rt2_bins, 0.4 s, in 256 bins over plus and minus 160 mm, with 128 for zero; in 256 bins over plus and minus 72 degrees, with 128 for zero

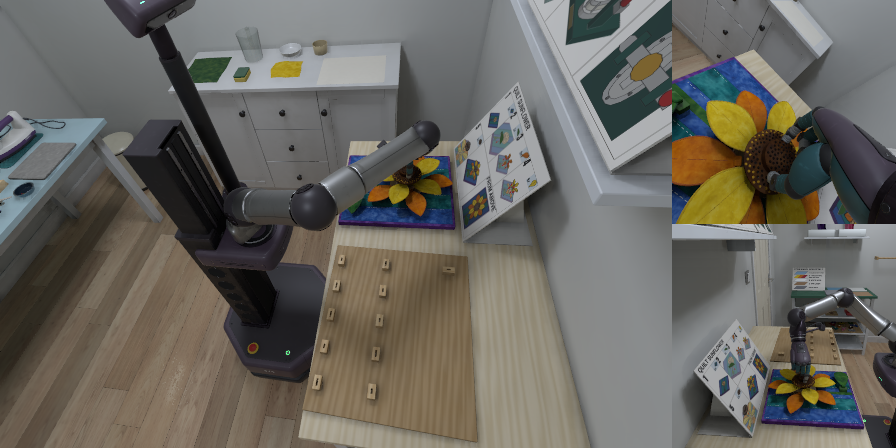R 521 230 105, 1 -1 -100, -21 98 -1, 28, tips 15 17 124, 15 76 126, 6 45 63, -10 43 56, -22 41 51. Base. Camera 514 -606 883, -18 60 -78, 98 16 -11

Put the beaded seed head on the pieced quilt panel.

0 127 128 127 128 128 51 221 128 128 128 128 128 128 128 128 128 128 128 128 128 128 128 128 128 128
